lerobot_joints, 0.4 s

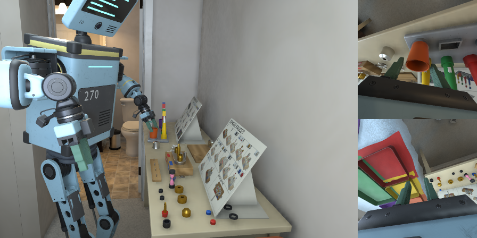R joints 97 93 -91 126 -95 74 -166, 345 -423 1046, 24 9 -97, -34 94 0, 33. L joints 87 131 -129 128 59 -19 5, 134 519 883, 49 -3 -87, 5 100 -1, 69. Torso joints 516. Base. Camera 761 -937 1317, -29 93 -22, 95 31 4
{"right_j1.pos": 97.3, "right_j2.pos": 92.6, "right_j3.pos": -91.5, "right_j4.pos": 125.8, "right_j5.pos": -94.6, "right_j6.pos": 73.6, "right_j7.pos": -166.3, "right_grip.pos": 30, "left_j1.pos": 86.9, "left_j2.pos": 130.6, "left_j3.pos": -129.4, "left_j4.pos": 128.0, "left_j5.pos": 58.9, "left_j6.pos": -19.5, "left_j7.pos": 5.4, "left_grip.pos": 62, "t1.pos": 515.8, "forward.pos": 0.0, "left.pos": 0.0, "turn_left.pos": 0.0}

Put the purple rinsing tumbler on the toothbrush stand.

{"right_j1.pos": 97.3, "right_j2.pos": 92.6, "right_j3.pos": -91.4, "right_j4.pos": 125.9, "right_j5.pos": -94.6, "right_j6.pos": 73.7, "right_j7.pos": -166.3, "right_grip.pos": 30, "left_j1.pos": 70.7, "left_j2.pos": 133.5, "left_j3.pos": -120.0, "left_j4.pos": 129.0, "left_j5.pos": 74.9, "left_j6.pos": -11.1, "left_j7.pos": -5.2, "left_grip.pos": 69, "t1.pos": 515.5, "forward.pos": 0.1, "left.pos": 0.2, "turn_left.pos": 0.0}
